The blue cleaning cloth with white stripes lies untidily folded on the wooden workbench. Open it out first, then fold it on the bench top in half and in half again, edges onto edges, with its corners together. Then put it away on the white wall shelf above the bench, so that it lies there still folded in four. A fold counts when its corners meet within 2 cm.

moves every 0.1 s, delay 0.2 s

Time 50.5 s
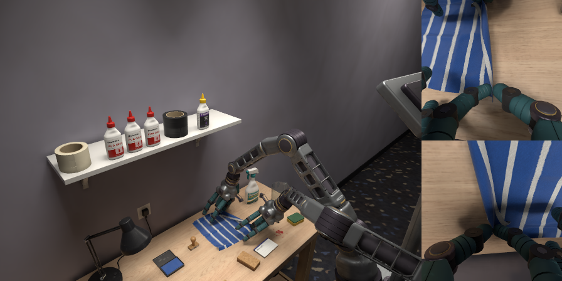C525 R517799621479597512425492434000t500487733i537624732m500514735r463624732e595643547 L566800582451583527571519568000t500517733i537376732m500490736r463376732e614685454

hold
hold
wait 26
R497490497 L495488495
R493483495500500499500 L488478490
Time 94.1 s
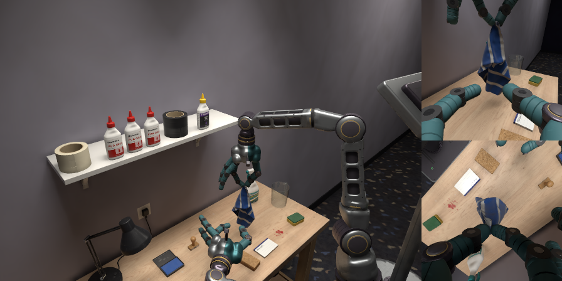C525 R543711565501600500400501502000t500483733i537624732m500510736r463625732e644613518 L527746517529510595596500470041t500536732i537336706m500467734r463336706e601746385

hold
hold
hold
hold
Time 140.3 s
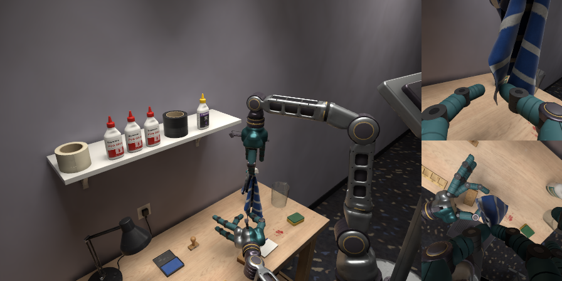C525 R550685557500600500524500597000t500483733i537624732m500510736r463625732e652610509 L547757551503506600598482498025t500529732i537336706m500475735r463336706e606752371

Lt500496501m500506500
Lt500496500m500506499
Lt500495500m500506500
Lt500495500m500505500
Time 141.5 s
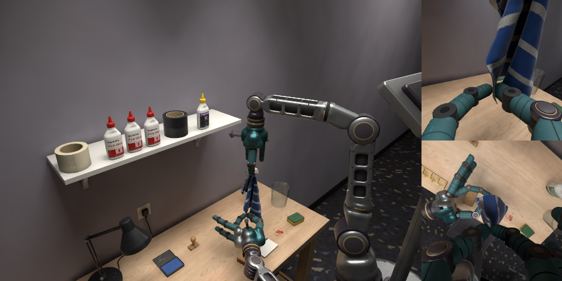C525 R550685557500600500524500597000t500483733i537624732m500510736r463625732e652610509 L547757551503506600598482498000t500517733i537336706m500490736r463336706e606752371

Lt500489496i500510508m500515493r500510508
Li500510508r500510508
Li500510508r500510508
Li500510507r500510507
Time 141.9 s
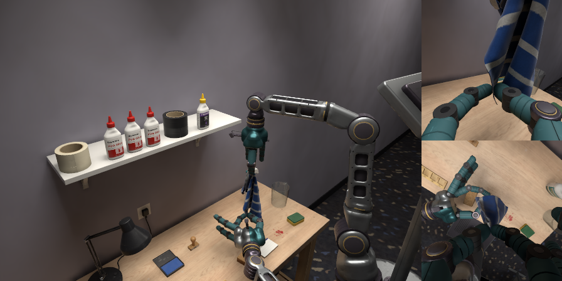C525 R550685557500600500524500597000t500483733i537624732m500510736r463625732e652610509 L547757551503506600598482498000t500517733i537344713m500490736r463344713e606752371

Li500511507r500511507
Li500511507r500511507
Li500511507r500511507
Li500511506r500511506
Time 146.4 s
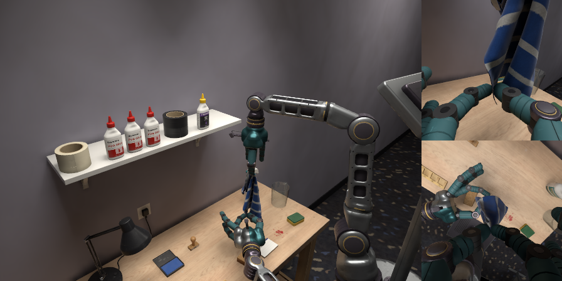C525 R550685557500600500524500597000t500483733i537624732m500510736r463625732e652610509 L546757550503506600598482498000t500517733i537375732m500490736r463376732e606752371

hold
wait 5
R515506508499495505500 L499487494495501506500
R529515516498490510500 L496475488490501512500
R539518521497488513500e545500491 L496466485487502515500
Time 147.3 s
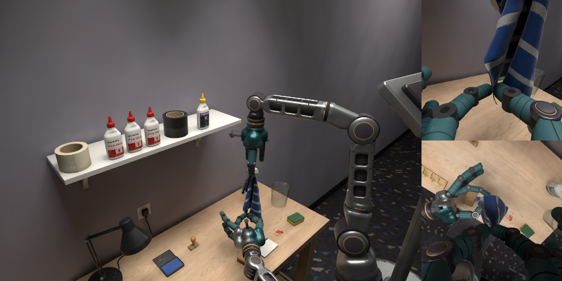C525 R550685557499600500524500597000t500483733i537624732m500510736r463625732e652610509 L546757550503507600598483498000t500517733i537375732m500490736r463376732e606752371

R538517520498488514500 L498468486486502515500
R534518520498488513500 L495471485486501514500e501434499
R533520519498488512500 L495471486487501514500e504439501
R532523518498488513500 L494470486487502514500e506441504
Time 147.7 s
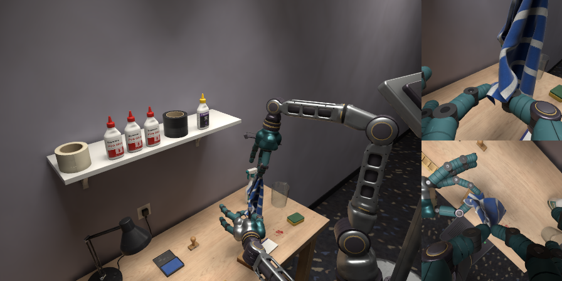C525 R564693565482598494505507600000t500483733i537624732m500510736r463625732e669611506 L544746544502525597600503497000t500517733i537375732m500490736r463376732e605728368

R531527514499488514500 L496469486487502515500e508442506
R527532508500488515500 L496469486487501515500e511444506
R522535501500489515500 L498471486487502514500e512447509
R518537498500489515500 L497470486486503513500e512451513
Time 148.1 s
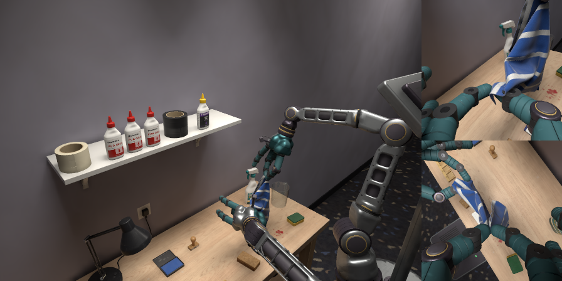C525 R575704571464592485484509598000t500483733i537624732m500510736r463625732e688616510 L541735537498542591597523492000t500517733i537375732m500490736r463376732e608703368

R516538496500489515500 L497470487486504513500
R513539494500489516500 L499470487486506512500
R509537490500489516500 L500469488486507511500
R500534483499491514500 L501469487485508510500
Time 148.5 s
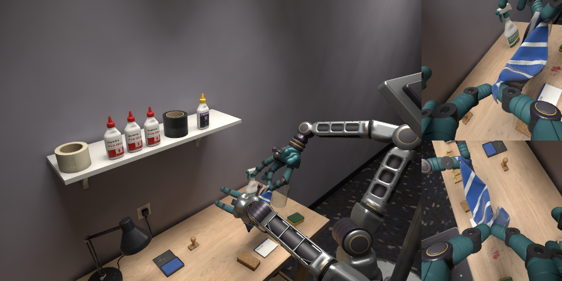C525 R581721570447581476464505593000t500483733i537624732m500510736r463625732e709628519 L539724531492557582591538482000t500517733i537375732m500490736r463376732e613683371

R492530478499494511500 L501470488485508510500
R485525474499496509500 L501471488486508510500
R483521472499496508500 L501471487486508510500e507476528
R482519471498496508500 L502471487485508510500e508478530
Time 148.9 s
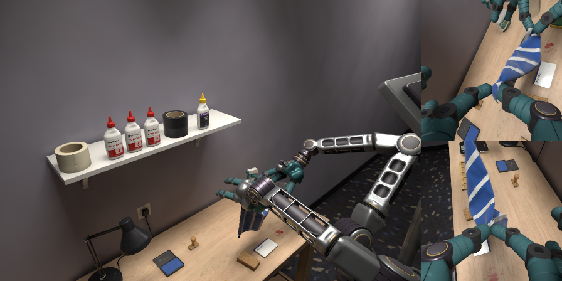C525 R579735562435568466452499588000t500483733i537624732m500510736r463625732e725645532 L539712525492571570581546463000t500517733i537375732m500490736r463376732e617669380

R481519472498496508500 L502471487485507510500e509477531
R481520472498496509500 L502471488485507510500e510478532
R482518474498497509500 L502473489486507510500
R490510483499498505500 L502483493491505506500
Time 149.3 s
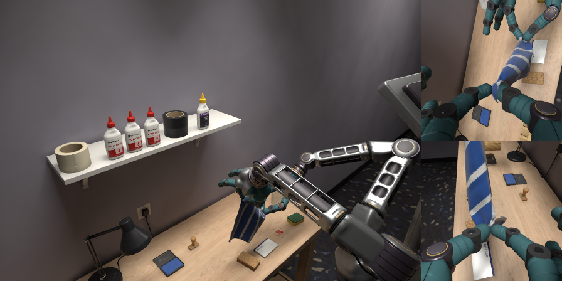C525 R570744551430558459446495584000t500483733i537624732m500510736r463625732e729656544 L538701519488582556569547445000t500517733i537375732m500490736r463376732e621659390

R498501493
R501497499501501500500 L500500498499500500500
hold
L501499500
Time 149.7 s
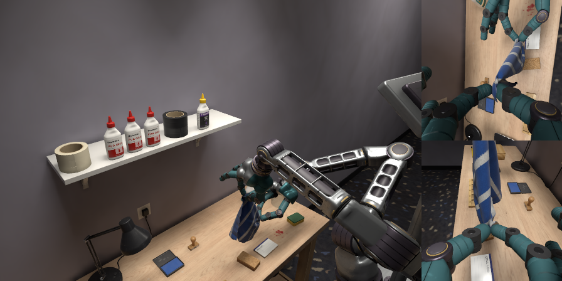C525 R566748545428553456444493583000t500483733i537624732m500510736r463624732e730666552 L539695517485587547562546436000t500517733i537375732m500490736r463376732e624653397

hold
hold
R501499500
L502499500
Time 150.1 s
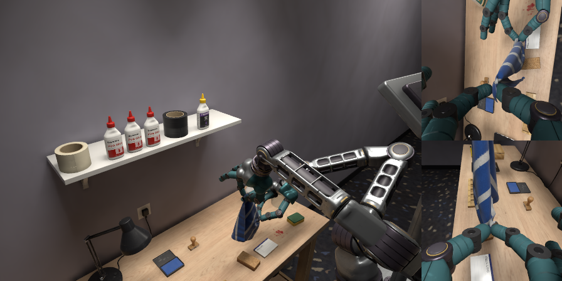C525 R566748545427553456445493583000t500483733i537624732m500510736r463624732e730665551 L538695517485587547562546436000t500517733i537375732m500490736r463376732e624653397

hold
R501498500
hold
hold
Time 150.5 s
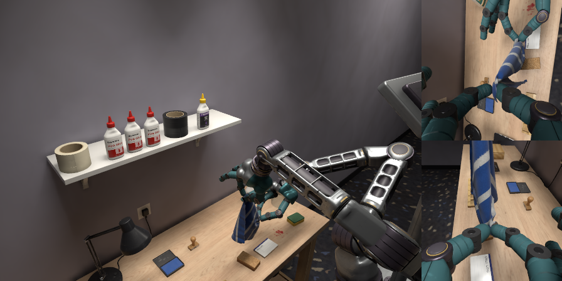C525 R565748545427553456445493583000t500483733i537624732m500510736r463624732e730665552 L538695517485587547562546436000t500517733i537375732m500490736r463376732e624653397

hold
hold
hold
hold
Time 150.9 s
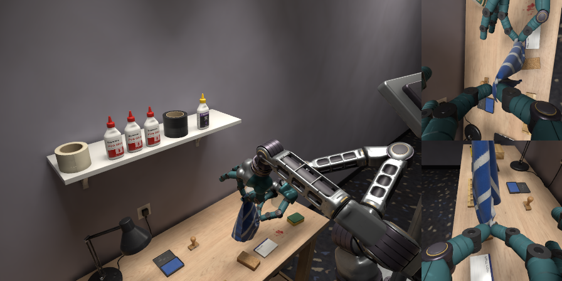C525 R565748545427553456445493583000t500483733i537624732m500510736r463624732e730665552 L538695517485587547562546436000t500517733i537375732m500490736r463376732e624653397

hold
hold
hold
hold
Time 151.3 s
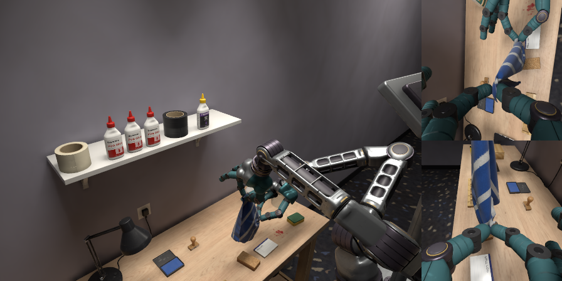C525 R565748545427553456445493583000t500483733i537624732m500510736r463624732e730665552 L538695517485587547562546436000t500517733i537375732m500490736r463376732e624653397

hold
hold
hold
hold
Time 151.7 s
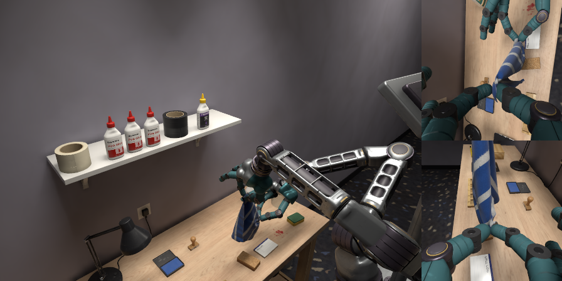C525 R565748545427553456445493583000t500483733i537624732m500510736r463624732e730665552 L538695517485587547562546436000t500517733i537375732m500490736r463376732e624653397

hold
hold
hold
hold
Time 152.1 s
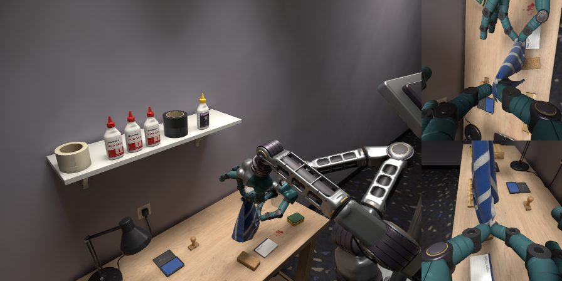C525 R565748545427553456445493583000t500483733i537624732m500510736r463624732e730665552 L538695517485587547562546436000t500517733i537375732m500490736r463376732e624653397

Rt500507497i500504499m500489495r500504498
Rt500498498i500517491m500502497r500519490
Rt500487499i500532481m500516499r500528484
Rt500483500i500528482m500521500r500524486
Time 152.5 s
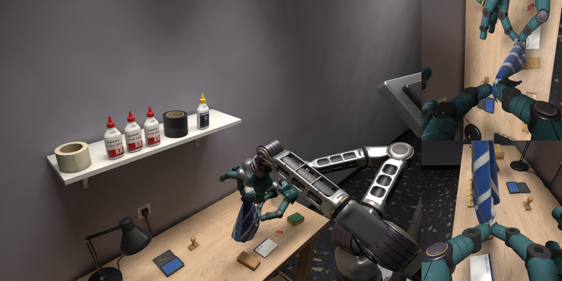C525 R565748545427553456445493583000t500483733i537626731m500510736r463626731e730665552 L538695517485587547562546436000t500517733i537375732m500490736r463376732e624653397

Rt500484501i500520486m500520501r500521485
Rt500491500i500513490m500510500r500515488
hold
Rt500499500
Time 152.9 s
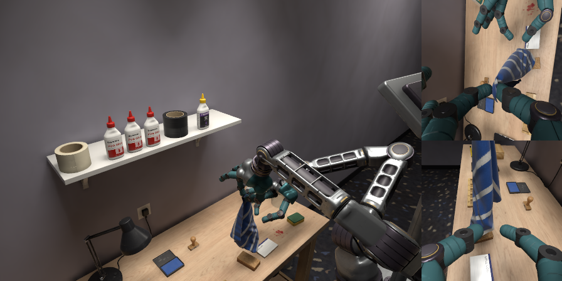C525 R565748545427553456445493583034t500467732i537657712m500530735r463656713e730665552 L538695517485587547562546436000t500517733i537375732m500490736r463376732e624653397

hold
hold
hold
hold
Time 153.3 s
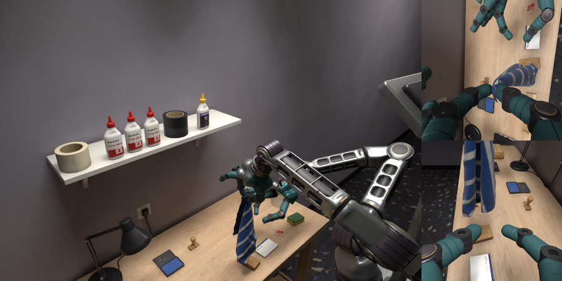C525 R565748545427553456445493583038t500465732i537664707m500531734r463664707e730665552 L538695517485587547562546436000t500517733i537375732m500490736r463376732e624653397

R501498499
hold
hold
hold
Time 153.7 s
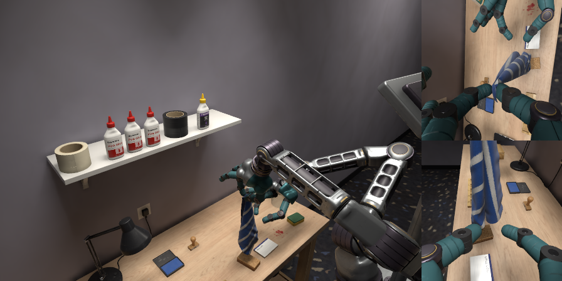C525 R565748545427553456445493583038t500465732i537664707m500531734r463664707e730665552 L538695517485587547562546436000t500517733i537375732m500490736r463376732e624653397

hold
R510494504
R516493508499500501500
R514503506496499505500e517533509
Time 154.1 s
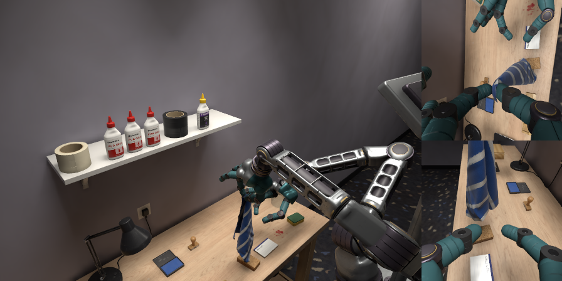C525 R566748545427553456445493583038t500465732i537664707m500531734r463664707e730665552 L538695517485587547562546436000t500517733i537375732m500490736r463376732e624653397

R505518500492498509500e516555526
R499527498490498511500e512559530
R498526497491499510500e504547524
R500515497495500505500
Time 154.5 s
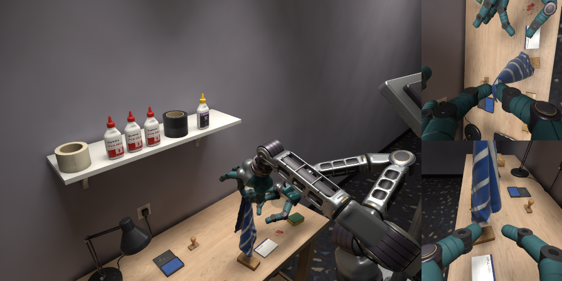C525 R569751546424543451444494583038t500465732i537664707m500531734r463664707e736677554 L539695516485587547562546436000t500517733i537375732m500490736r463376732e624653397

hold
hold
hold
hold
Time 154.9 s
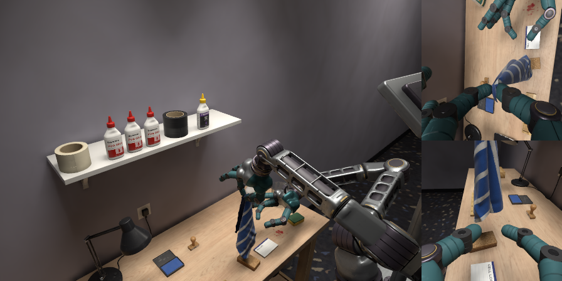C525 R569757546421533448444495583038t500465732i537664707m500531734r463664707e739692560 L538695517485587547562546436000t500517733i537375732m500490736r463376732e624653397

hold
hold
hold
hold
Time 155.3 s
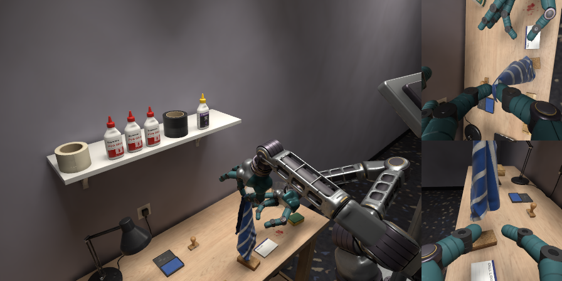C525 R569757545421534449444496583038t500465732i537664707m500531734r463664707e738690560 L538695517485587547562546436000t500517733i537375732m500490736r463376732e624653397

L501499499
hold
hold
hold
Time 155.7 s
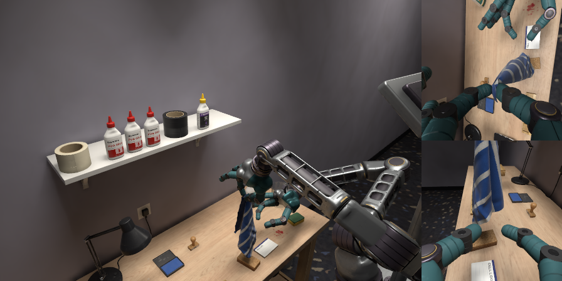C525 R569757545421534449444496583038t500465732i537664707m500531734r463664707e738689559 L538696517485587547562546436000t500517733i537375732m500490736r463376732e624653397

hold
hold
hold
hold
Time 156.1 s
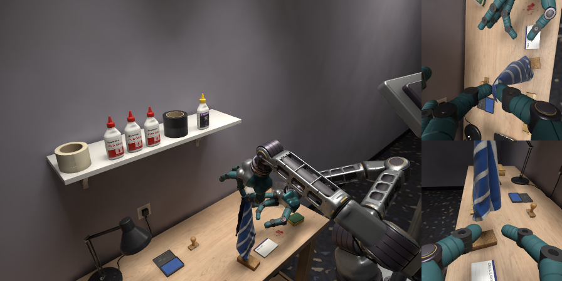C525 R569757545421534449444496583038t500465732i537664707m500531734r463664707e738689559 L538696517485587547562546436000t500517733i537375732m500490736r463376732e624653397

hold
hold
hold
hold
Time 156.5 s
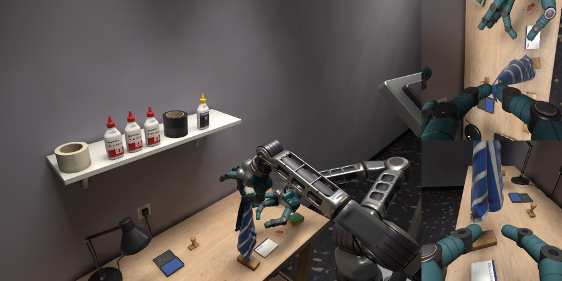C525 R569757545421534449444496583038t500465732i537664707m500531734r463664707e738690559 L538696517485587547562546436000t500517733i537375732m500490736r463376732e624653397

hold
hold
hold
hold
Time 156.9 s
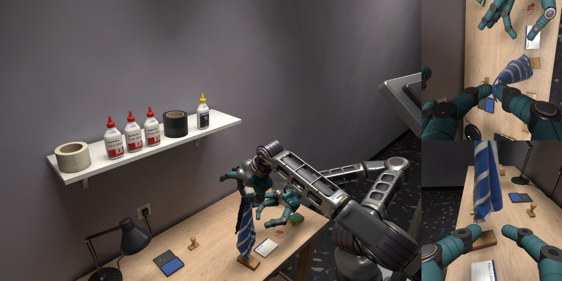C525 R569757545421534449444496583038t500465732i537664707m500531734r463664707e738690559 L538696517485587547562546436000t500517733i537375732m500490736r463376732e624653397

hold
hold
hold
hold
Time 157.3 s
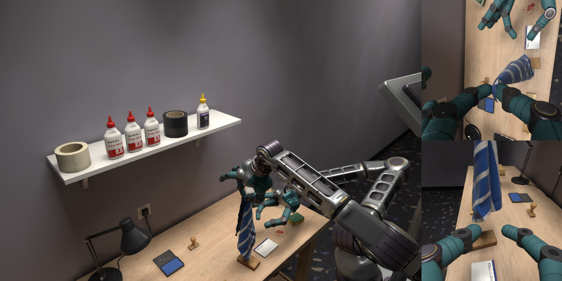C525 R569757545421534449444496583038t500465732i537664707m500531734r463664707e738690559 L538696517485587547562546436000t500517733i537375732m500490736r463376732e624653397

hold
hold
hold
hold
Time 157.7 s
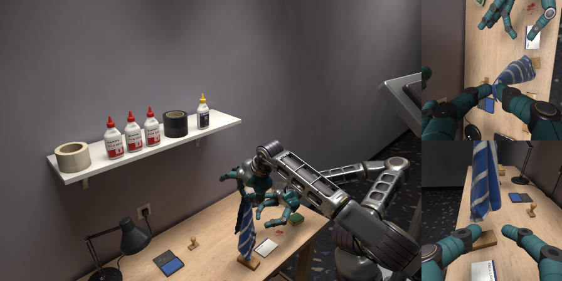C525 R569757545421534449444496583038t500465732i537664707m500531734r463664707e738690559 L538696517485587547562546436000t500517733i537375732m500490736r463376732e624653397

hold
hold
hold
hold
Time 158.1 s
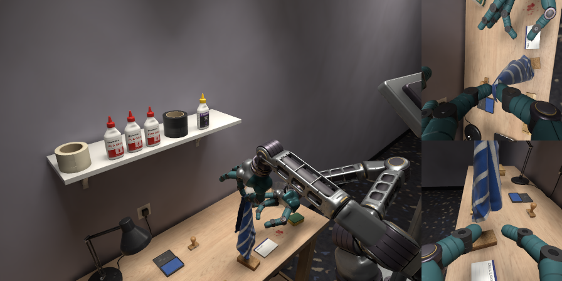C525 R569757545421534449444496583038t500465732i537664707m500531734r463664707e738690559 L538696517485587547562546436000t500517733i537375732m500490736r463376732e624653397

hold
hold
hold
hold
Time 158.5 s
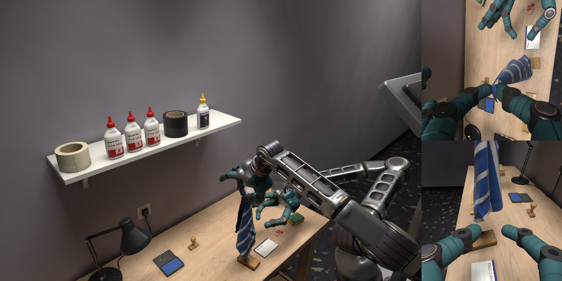C525 R569757545421534449444496583038t500465732i537664707m500531734r463664707e738690559 L538696517485587547562546436000t500517733i537375732m500490736r463376732e624653397

hold
hold
hold
hold
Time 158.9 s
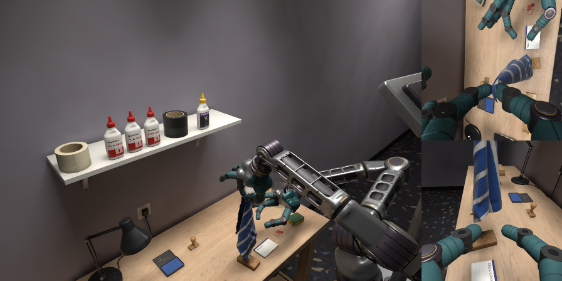C525 R569757545421534449444496583038t500465732i537664707m500531734r463664707e738690559 L538696517485587547562546436000t500517733i537375732m500490736r463376732e624653397

hold
hold
hold
hold
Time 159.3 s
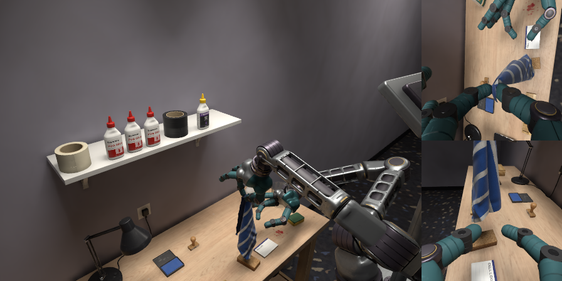C525 R569757545421534449444496583038t500465732i537664707m500531734r463664707e738690559 L538696517485587547562546436000t500517733i537375732m500490736r463376732e624653397

hold
hold
hold
hold
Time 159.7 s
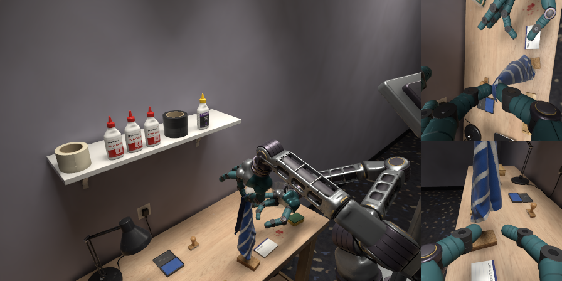C525 R569757545421534449444496583038t500465732i537664707m500531734r463664707e738690559 L538696517485587547562546436000t500517733i537375732m500490736r463376732e624653397

hold
hold
hold
hold
hold
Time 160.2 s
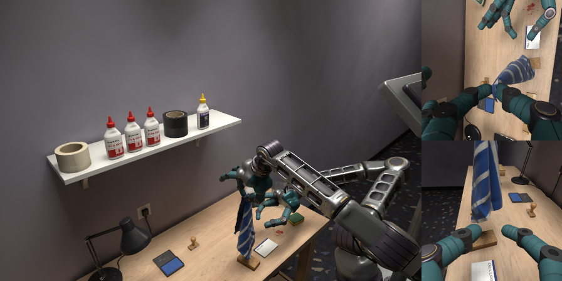C525 R569757545421534449444496583038t500465732i537664707m500531734r463664707e738690559 L538696517485587547562546436000t500517733i537375732m500490736r463376732e624653397

hold
hold
hold
hold
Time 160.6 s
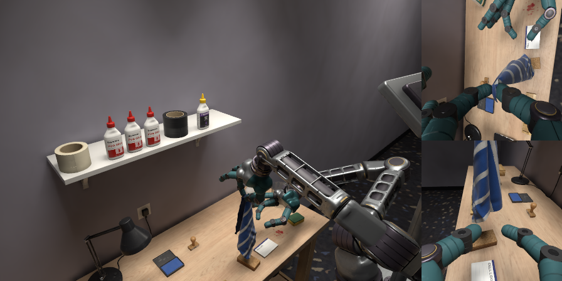C525 R569757545421534449444496583038t500465732i537664707m500531734r463664707e738690559 L538696517485587547562546436000t500517733i537375732m500490736r463376732e624653397

hold
hold
hold
R498498501500501501500 L497497503502491497500
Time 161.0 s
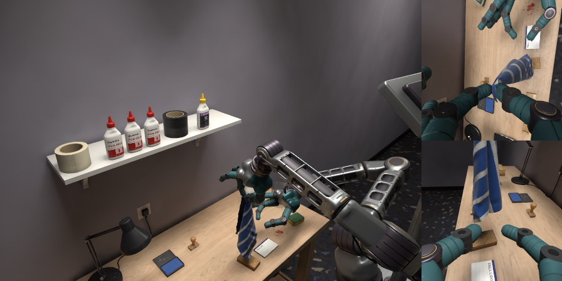C525 R569757545421534449444496583038t500465732i537664707m500531734r463664707e738690559 L538696517485587547562546436000t500517733i537375732m500490736r463376732e624653397

R495497501500502501500e494495504 L493496506504482493500
R494497502499503500500e492489503 L491496508505478492500
R494497502499503500500e493490503 L491496508506478492500
R494497502499503500500 L491496507506478492500
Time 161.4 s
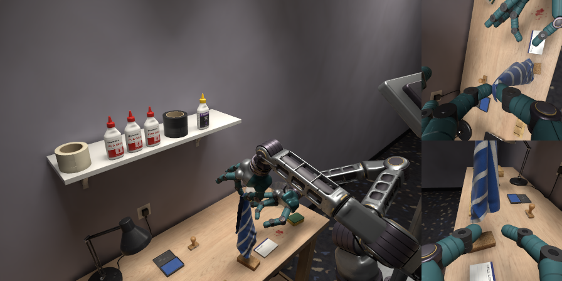C525 R567756546420534450445495584038t500465732i537664707m500531734r463664707e737689560 L536695519483586548575543450000t500517733i537375732m500490736r463376732e625652399

R494497502500503500500 L491495507506478492500
R494498502500503500500 L491496508506478492500
R494497501499503501500 L491497508506478493500e502498511
R494497501499503501500 L490496508506478493500e502499511
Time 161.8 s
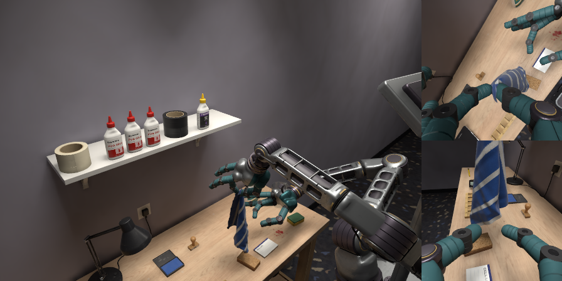C525 R564756547419534453449497586038t500465732i537664707m500531734r463664707e735686561 L531694522478585548592534481000t500517733i537375732m500490736r463376732e626650403

R495496501499503500500 L491496508507478493500e502497512
R494496502500503500500 L491496507507478493500e502497513
R494497502500503501500 L491496508507478493500e502498514
R494497502499504501500 L490496508507478493500
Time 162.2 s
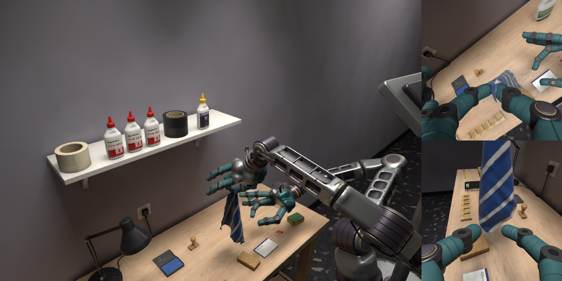C525 R561755548417533456452498588038t500465732i537664707m500531734r463664707e735686562 L526694526473584547596523515000t500517733i537375732m500490736r463376732e627649408

R495497502 L491497509508479493500
R494497502499503500500 L491497508509479494500
R494497502500503500500 L490497507509479494500
R494497501500503501500 L490497507508479494500
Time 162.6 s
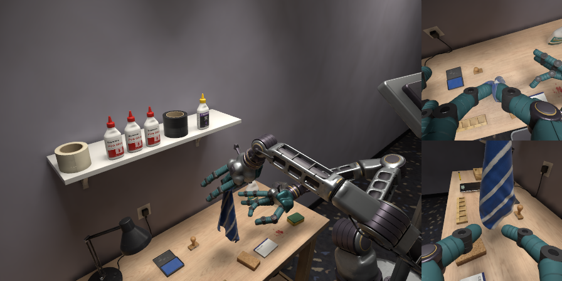C525 R558755549415532459456499590038t500465732i537664707m500531734r463664707e734687562 L522693529468583546588508547000t500516733i537375732m500490736r463376732e628648414

R494497501499503501500 L490497508508479494500
R494497502499503500500 L491497509508478493500
R494497502499503500500 L491497509509478493500
R494497501499503501500 L490496508508478494500
